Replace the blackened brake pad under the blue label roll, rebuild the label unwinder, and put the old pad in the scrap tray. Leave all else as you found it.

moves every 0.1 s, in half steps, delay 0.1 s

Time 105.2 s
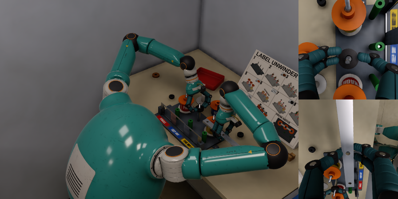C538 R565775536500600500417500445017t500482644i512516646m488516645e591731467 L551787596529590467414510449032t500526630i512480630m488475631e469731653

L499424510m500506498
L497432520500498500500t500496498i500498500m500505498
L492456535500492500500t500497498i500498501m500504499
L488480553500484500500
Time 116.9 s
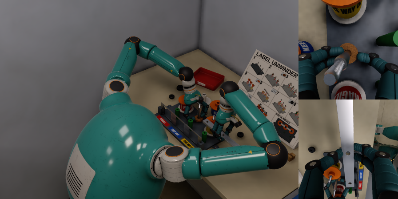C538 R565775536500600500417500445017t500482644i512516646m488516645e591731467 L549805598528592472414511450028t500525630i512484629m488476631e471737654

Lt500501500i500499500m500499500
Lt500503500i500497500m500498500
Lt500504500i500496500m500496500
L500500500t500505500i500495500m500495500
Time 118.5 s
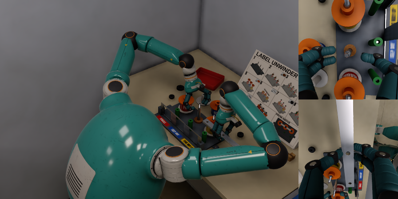C538 R565775536500600500417500445017t500482644i512516646m488516645e591731467 L549783598529591472414511450047t500533629i512469631m488468631e468728653

L507432521501490502500t500497500i500504500m500504500
L509460527504458507500t500496500i500505500m500505500
L510480530508422510500e508468488
L511496534507404512500t500496499i500501499m500502499e514468485
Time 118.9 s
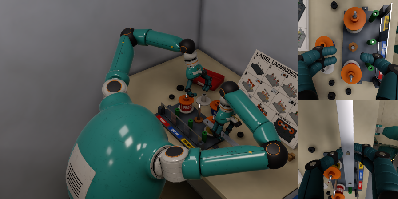C538 R565775536500600500417500445017t500482644i512516646m488516645e591731467 L550768602530592476422510439043t500531629i512471631m488471631e467723651

L514504541505400514500t500492498i500504499m500505498e525474484
L516512548502398517500t500499500i500502500m500502499e535482485
L519514551498400516500t500497499i500505499m500505499e540486484
L519516553496400513500t500503501i500499501m500499501e540488482
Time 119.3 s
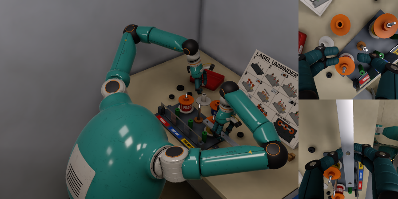C538 R565775536500600500417500445017t500482644i512516646m488516645e591731467 L552769611527596501482506402033t500525628i512475630m488475630e472717648

L519516553494398513500t500502501m500498501
L519514553492398512500
L519514553489400509500
L517516552488400507500
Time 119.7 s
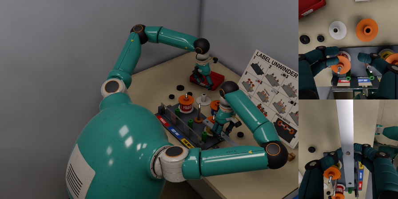C538 R565775536500600500417500445017t500482644i512516646m488516645e591731467 L556772623511599511554503416036t500527629i512474631m488474630e481716645

L515520550486398505500e522508494
L511526544487400503500e513508497
L511532536487408501500e508514502
L509554529492444500500e504524507
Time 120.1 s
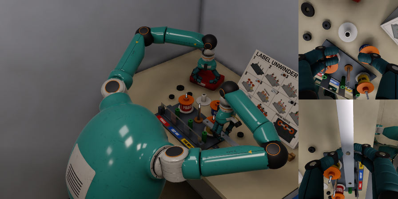C538 R565775536500600500417500445017t500482644i512516646m488516645e591731467 L559776633501600503597500476036t500527629i512474631m488474630e485718644

L506576524496480499500
L503576513
L501558504
L501530498
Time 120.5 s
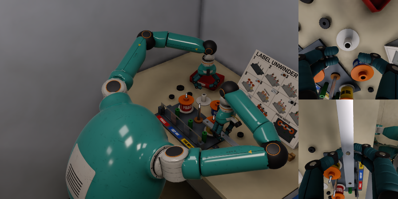C538 R565775536500600500417500445017t500482644i512516646m488516645e591731467 L561790638500600499600500502036t500527629i512474631m488474630e487725646

L500510500
hold
L500500500
L500502500
L498516499
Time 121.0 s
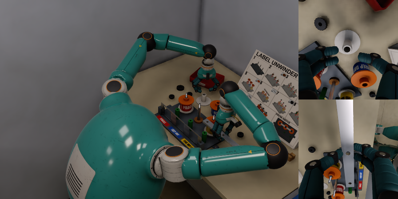C538 R565775536500600500417500445017t500482644i512516646m488516645e591731467 L561795638500600499600500501036t500527629i512474631m488474630e487726646

L496530499502500499500
L496534499
L498530499t500495500i500504500m500504500
L500528500t500487500i500512500m500512500
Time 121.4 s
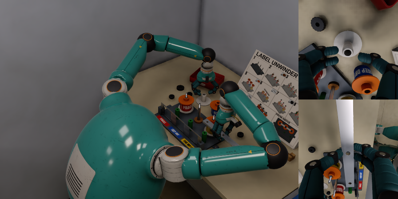C538 R565775536500600500417500445017t500482644i512516646m488516645e591731467 L560800638501600500600499501036t500527629i512474631m488474630e487728647

L500522500i500512500m500512500
L500514500t500500499i500502499m500501499
Lt500494495i500506496m500506496
Lt500484489i500513491m500513492
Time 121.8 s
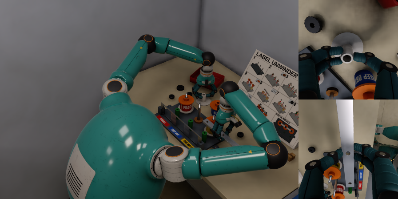C538 R565775536500600500417500445017t500482644i512516646m488516645e591731467 L560804638501600500600499501018t500518629i512483631m488482631e488730647

Lt500478485i500518489m500518489
L500496500t500480486m500517490
L500480500t500478485i500521488m500520489
L500460500
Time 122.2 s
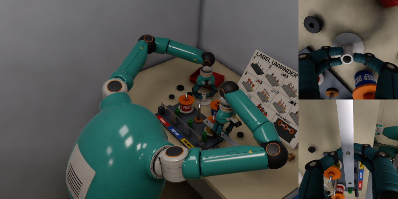C538 R565775536500600500417500445017t500482644i512516646m488516645e591731467 L560804638501600500600499501017t500517628i512483629m488483629e488730647

L499432498
L498412493t500479486i500521488e490458491
L495404480t500480486i500520488m500519489e493454488
L489410464t500481488i500519489m500518490e493458488
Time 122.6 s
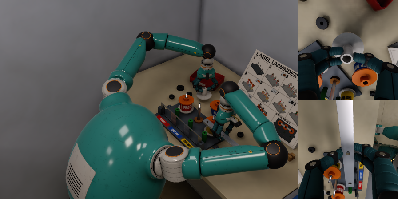C538 R565775536500600500417500445017t500482644i512516646m488516645e591731467 L560791638501600500600499501016t500516628i512483631m488483630e486724646

L485426442t500482488i500518489m500517490e493462488
L480444424t500483489i500517490m500517491
L475466410m500516491
L473482403t500484490i500516490
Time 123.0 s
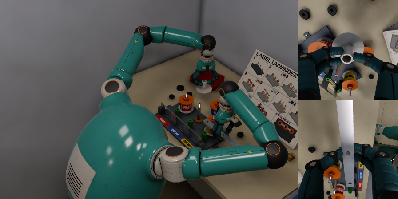C538 R565775536500600500417500445017t500482644i512516646m488516645e591731467 L557774626501600500600499501016t500516628i512483631m488483630e484716644

Ri500470485m500472487 L473490401499498502500
L475494404
L478496421
L484498446
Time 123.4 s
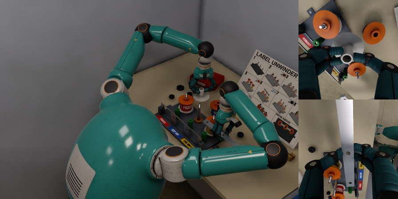C538 R565775536500600500417500445017t500482644i512516646m488517646e591731467 L551772605500600501600500502016t500517628i512483631m488483630e486712640

L493498473e502488492
hold
L500500500
hold
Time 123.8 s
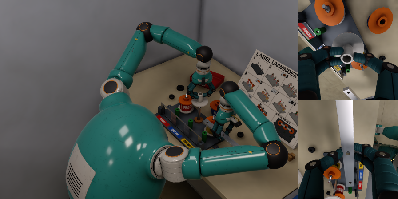C538 R565775536500600500417500445017t500482644i512516646m488517646e591731467 L549771597500600501600500502016t500517628i512483631m488483630e487709639

hold
L502504501501500502500
L504510501502500507500
Rt500534480i500471485m500472487 L504522501503500505500
L502536501501500502500
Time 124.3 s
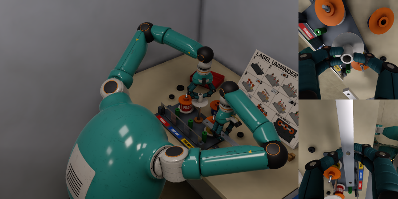C538 R565775536500600500417500445017t500482644i512516646m488517646e591731467 L549772597498600501600502502016t500517628i512483631m488483630e489710638

L500546500
L499556498
L499564498
L498568499
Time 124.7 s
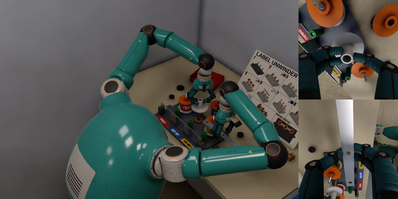C538 R565775536500600500417500445017t500482644i512516646m488517646e591731467 L549782597497600502600503502016t500517628i512483631m488483630e491714639

L500564500
L500552500e513516499
L498538499
L498526499t500488494i500513493m500512494
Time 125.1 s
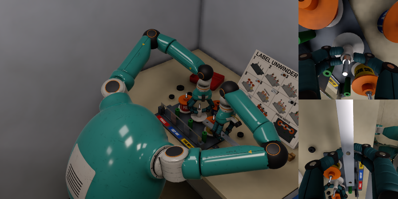C538 R565775536500600500417500445017t500482644i512516646m488517646e591731467 L549796597496600502600504502016t500517628i512483631m488483630e494719640

L500516500t500496498i500505498m500504498
Lt500501500i500499500m500499500
Lt500502500i500498500m500498500
L500502500t500504500i500496500m500496500
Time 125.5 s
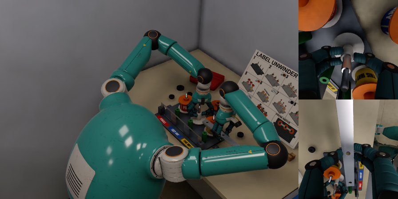C538 R565775536500600500417500445017t500482644i512516646m488517646e591731467 L549799597497600502600503502018t500518628i512483631m488483630e495721640

Lt500504500i500495500m500495500
Lt500509501i500491500m500492500
Lt500507501i500493500
Li500496500
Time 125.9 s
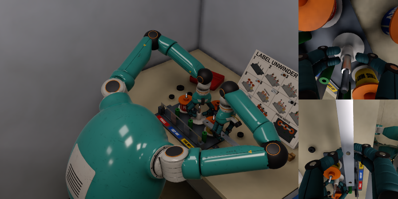C538 R565775536500600500417500445017t500482644i512516646m488517646e591731467 L549800597497600502600503502031t500524629i512476631m488476630e495721640

hold
L500498500
L500478500
L500452500
L500426500
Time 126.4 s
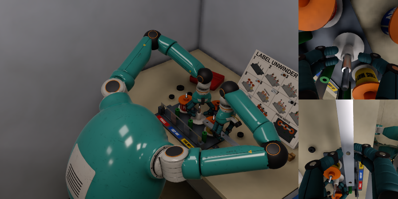C538 R565775536500600500417500445017t500482644i512516646m488517646e591731467 L549798597497600502600503502037t500528629i512474631m488473630e494720640

L500408500
L502400501
L505404504e488460484
L512424508502502501500
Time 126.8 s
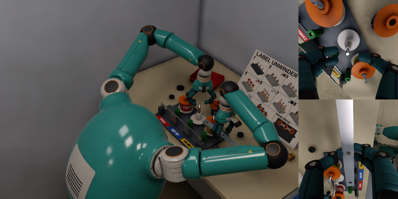C538 R565775536500600500417500445017t500482644i512516646m488517646e591731467 L549779597497600502600503502037t500527629i512474631m488473630e490713639

L523450515500504500500t500502500i500498500m500498500
L539480525498512499500t500508503i500490506m500490506
L553508540499518498500t500512511i500485515m500486515
L566528547499522498500t500521515i500479514m500480514
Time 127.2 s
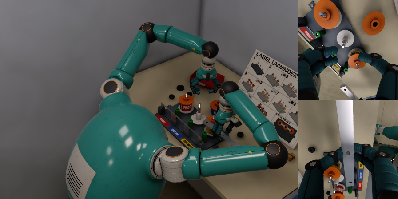C538 R565775536500600500417500445017t500482644i512516646m488517646e591731467 L554767601497600502600503497042t500530630i512471632m488471632e491709636

L574540549499524498500t500519512i500485508
L567552543499522498500i500488503m500488504
L553562535499516496500m500493501
L531562523499510498500t500502499e517526498
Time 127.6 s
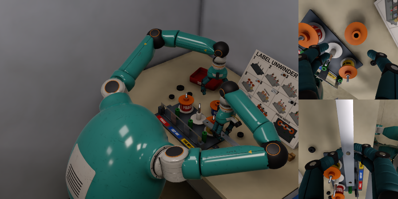C538 R565775536500600500417500445017t500482644i512516646m488517646e591731467 L569775611499600500598501481085t500552646i512450646m488450646e499717635

L513552512t500502499e508520502
L505532504501500498500
hold
hold
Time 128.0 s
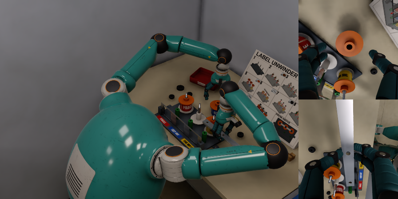C538 R565775536500600500417500445017t500482644i512516646m488517646e591731467 L573786614500600499597500477091t500555645i512446647m488446646e502723635

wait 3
Lt500502501i500498500m500498501
Lt500508502i500492501m500492502
Lt500515501i500485500m500485501
Lt500514500i500483499m500484499
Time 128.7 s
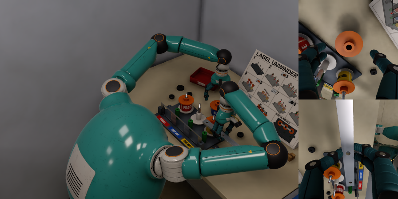C538 R565775536500600500417500445017t500482644i512516646m488517646e591731467 L574786614500600500597500477098t500558646i512443647m488443647e502723635

Lt500512499i500488499m500489499
Lt500506499m500494499
hold
hold
